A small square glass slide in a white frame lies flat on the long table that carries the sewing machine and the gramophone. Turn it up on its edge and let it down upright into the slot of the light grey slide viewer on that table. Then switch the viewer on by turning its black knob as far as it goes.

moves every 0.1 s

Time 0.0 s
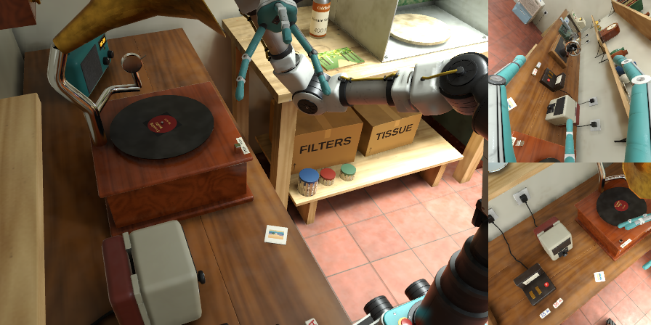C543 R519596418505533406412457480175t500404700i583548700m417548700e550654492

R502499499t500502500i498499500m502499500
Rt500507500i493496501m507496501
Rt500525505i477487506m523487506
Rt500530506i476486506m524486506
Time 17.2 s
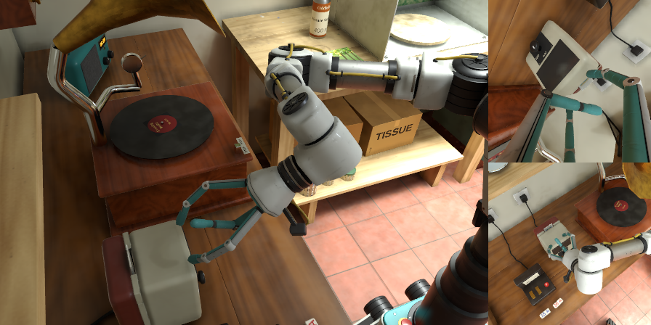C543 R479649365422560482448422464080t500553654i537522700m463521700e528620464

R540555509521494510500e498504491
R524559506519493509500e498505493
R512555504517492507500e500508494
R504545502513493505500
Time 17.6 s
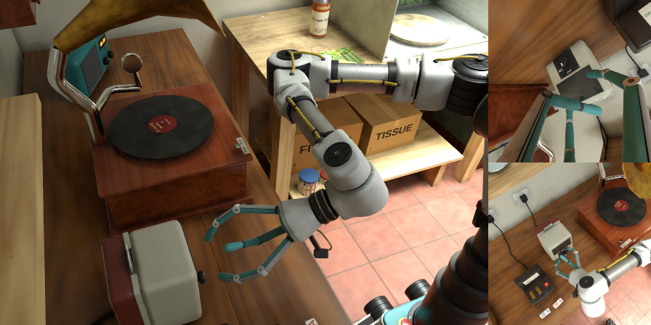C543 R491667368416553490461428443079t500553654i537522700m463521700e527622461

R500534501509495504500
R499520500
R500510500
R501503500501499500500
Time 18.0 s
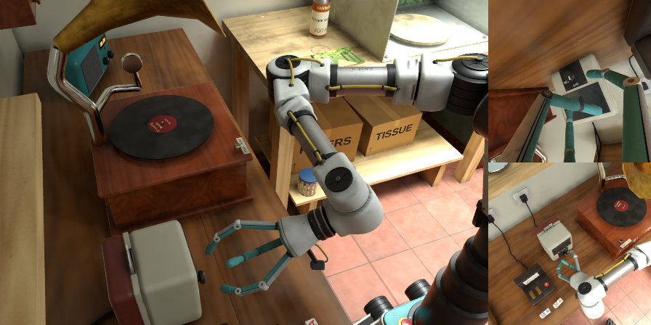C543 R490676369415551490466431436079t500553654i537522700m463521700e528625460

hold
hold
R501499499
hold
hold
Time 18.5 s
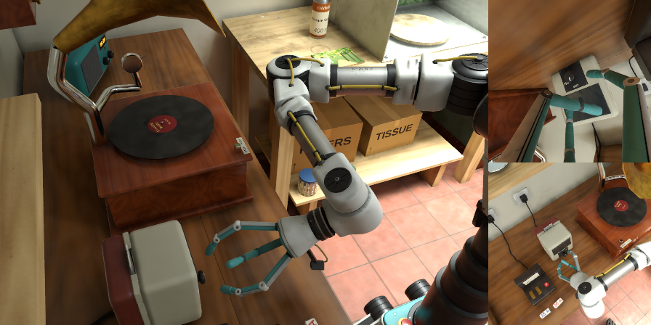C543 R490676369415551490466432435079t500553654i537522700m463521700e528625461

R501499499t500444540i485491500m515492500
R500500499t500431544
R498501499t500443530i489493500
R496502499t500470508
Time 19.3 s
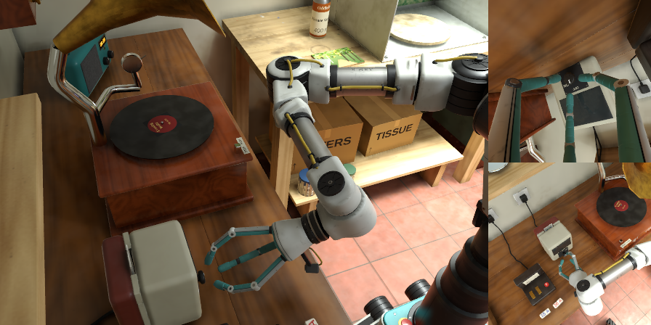C543 R487678368415552490466432435039t500474699i522513700m477513700e528625461

R493504499
R492504498
R491505498
R491505498
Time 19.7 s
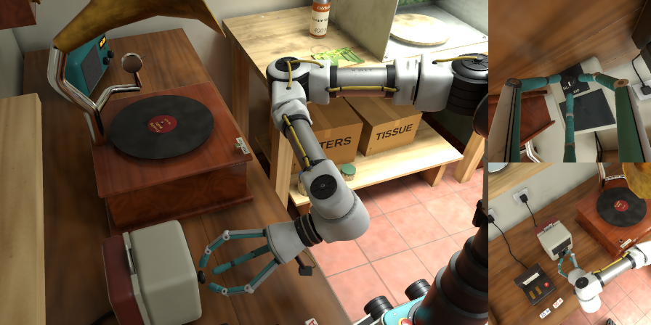C543 R484680368415552490466432435039t500474699i522513700m477513700e528626461

R491505498
R491505498
R493504499
R495503499
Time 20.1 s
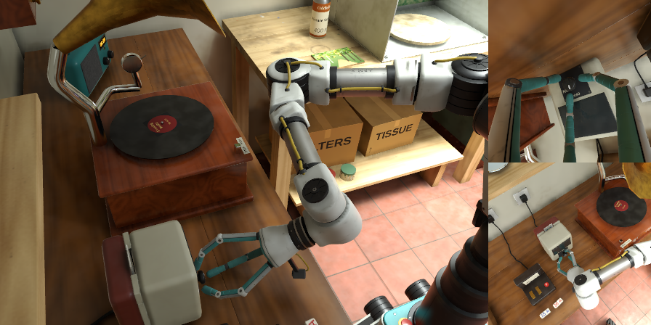C543 R481682367415552490466432435039t500474699i522513700m477513700e528627461

hold
hold
hold
hold
Rt500502500i497499500m503498500
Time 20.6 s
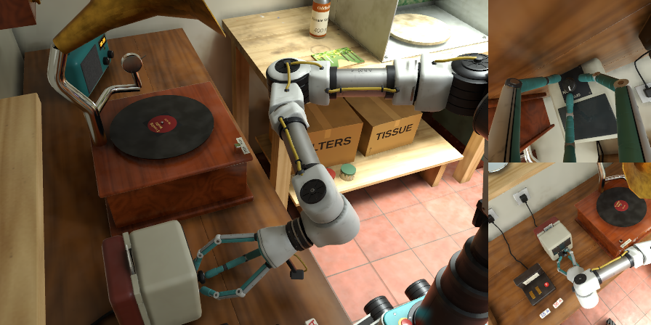C543 R481682367415552490466432435039t500474699i522513700m478513700e528627461

Rt500508500i492496500m508495500
Rt500512500i489494500m511493500
Rt500511500i490494500m505497500
Rt500505500i499499499m501499499
Rt500503499i493496497m508495497
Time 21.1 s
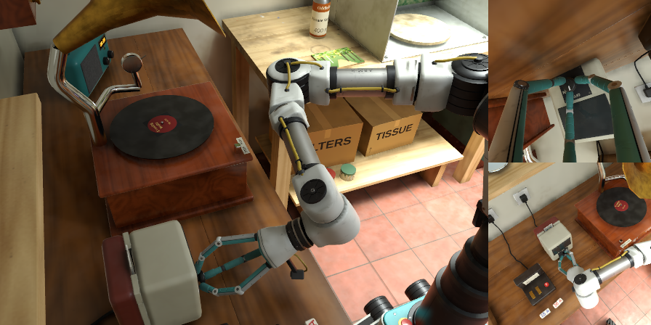C543 R481682367415552490466432435022t500485700i515509700m484510700e528627461

Rt500509496i485491493m517490493
Rt500515494i477487491m524486490
Rt500515494i477487491m524486490
Ri477488491
R501499500t500511497
hold
Ri476489491m524487490
R501499500498501500500
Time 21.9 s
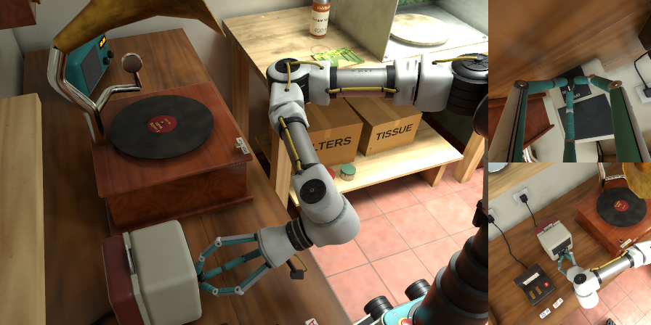C543 R481682367415552490466432435017t500489698i514507699m486509700e528627461

R500498501494502499500
R500498501489502497500i477490491
R500498502485503496500
R500498502480503494500t500510497i476492491
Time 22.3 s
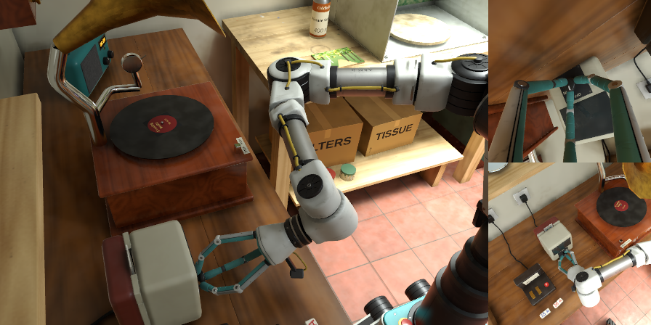C543 R481682367416553487463427442016t500489698i514507700m486509700e529628464

R500498503476504493500
R500498503473505492500
R500499503471505491500i475493491
R500499503470505490500
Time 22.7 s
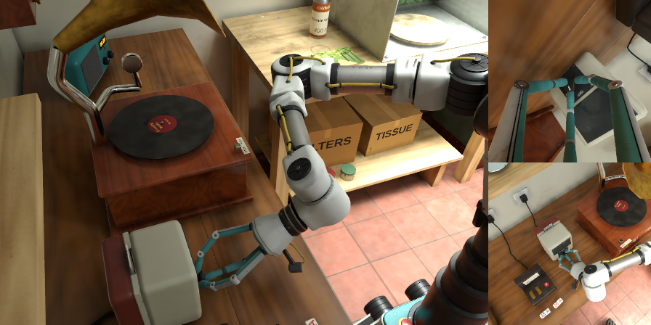C543 R480682367420555476454418466017t500489698i514508700m486510700e532631473

R500499504470505489500
R500499503470505489500
R500500503470506489500
R500500503470506489500t500509497i474492489
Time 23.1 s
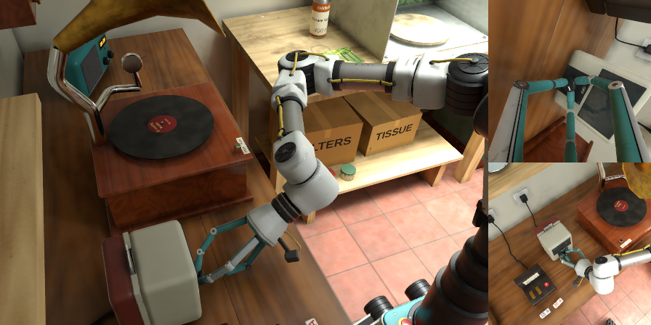C543 R480682367425555463442418495016t500489697i513509700m487511700e537634484

R500500503470505488500
R500500503471505488500t500508498i477488490m522484489
R501500503472505489500
R501500502475504490500
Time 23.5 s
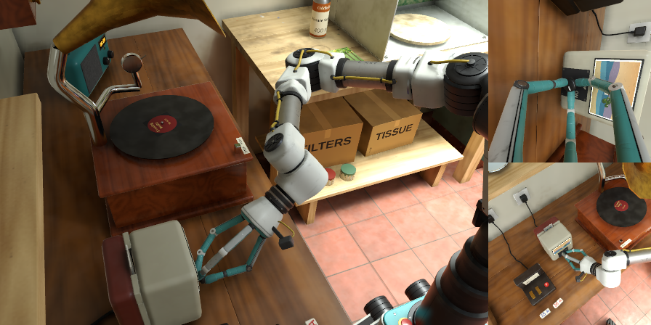C543 R480682368430551450432430523016t500490697i511511699m487511700e543637492

R501500502478504491500
R501500501482503492500i479487490m522483489
R501500501485503494500
R502500500488502495500
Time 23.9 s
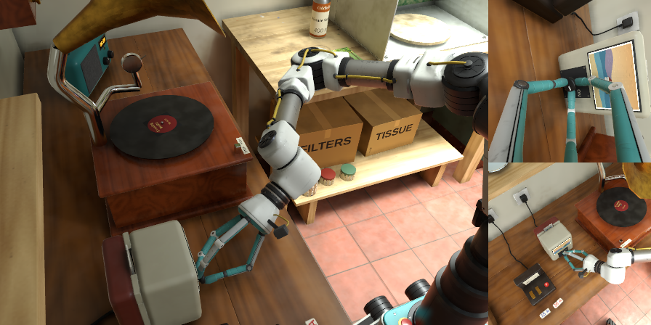C543 R480682368433546442427444539016t500489697i512510699m488512700e547639497

R502500500491502496500
R502499499494501497500i477490491m520481489
R502499499
Rt500508498i476490490m518479489
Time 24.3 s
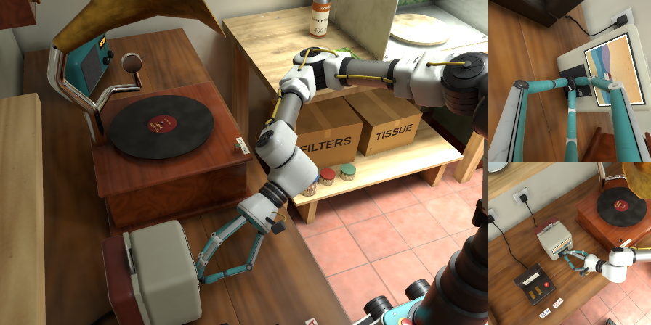C543 R480682368434544439426450544016t500489697i513509700m490512700e548640499

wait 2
Rt500506499i481492493m515486493
Rt500502500i493497498m505494498
Rt500499500i501500500m499500500
Ri501501500m499500500
Rt500498500i501501499m498500499
Rt500497500i501501499m498500499
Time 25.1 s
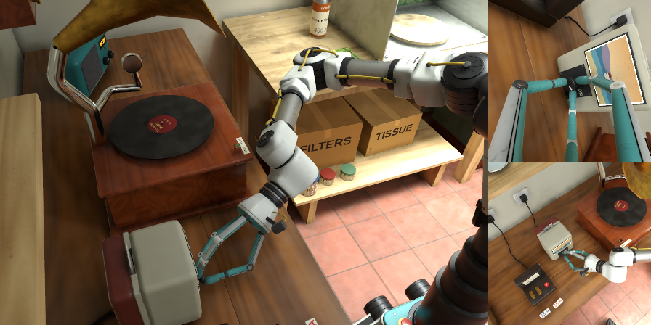C543 R480682368434543439426450545021t500488697i515511700m487515700e549640499

Rt500492501i504502500m494501500
Rt500486502i507503500m490501500
Rt500489502i506502500m491499500
Rt500495501i503500500m496498500
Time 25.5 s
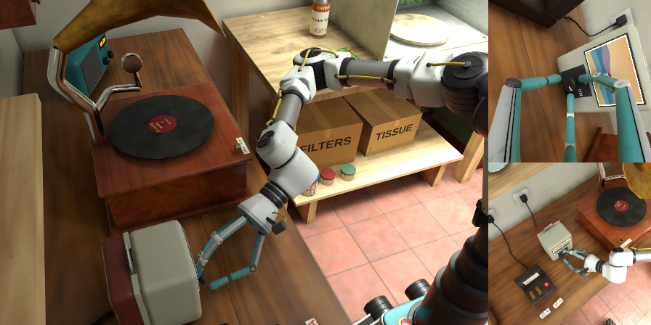C543 R480682368434543439426450545040t500474699i522514700m477514700e549640499

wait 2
R502498500
R506496503
R511493508
R519486515
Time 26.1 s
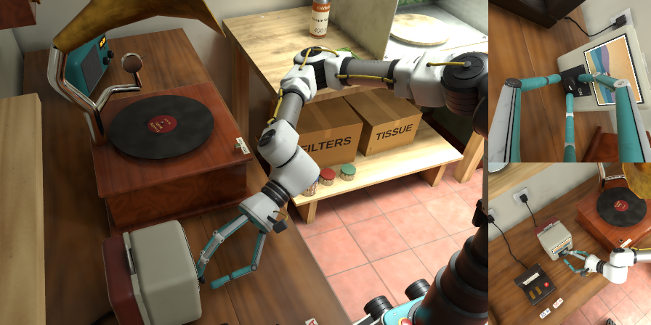C543 R481682369434543439426450545039t500474699i522513700m478513700e549640500

R527480522
R533472525
R536467525
R532468520
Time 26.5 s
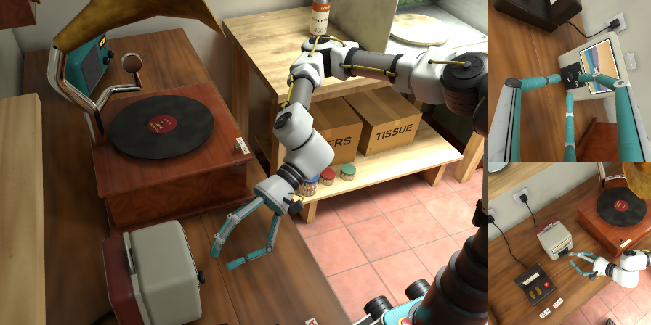C543 R489676375434543439426450545039t500474699i522513700m478513700e555634508

R526473515
R517482508
hold
hold
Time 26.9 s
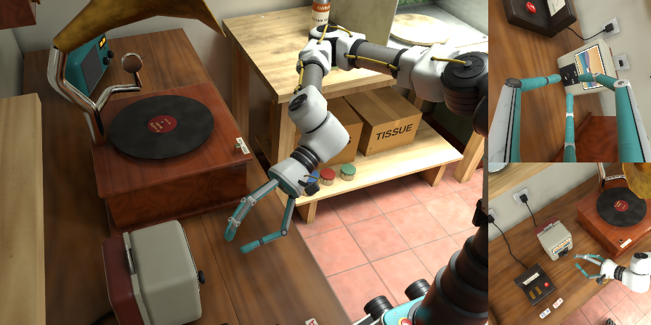C543 R496668380434543439426450545039t500474699i522513700m478513700e558630512

hold
hold
hold
hold
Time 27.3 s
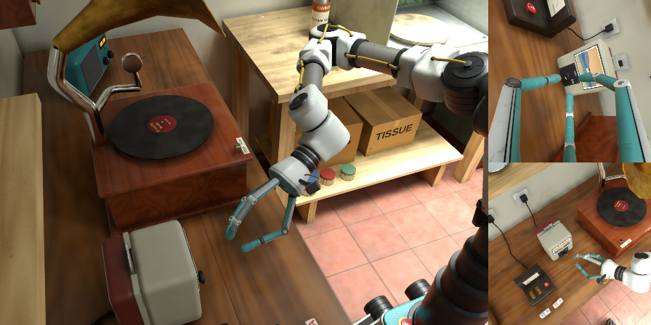C543 R497667380434543439426450545039t500474699i522513700m478513700e558630512

hold
hold
hold
hold
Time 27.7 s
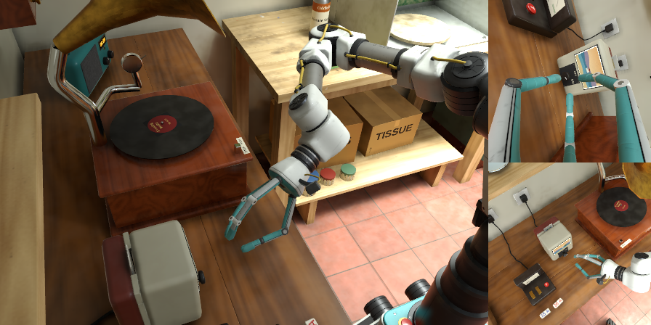C543 R497667380434543439426450545039t500474699i522513700m478513700e558630512

done
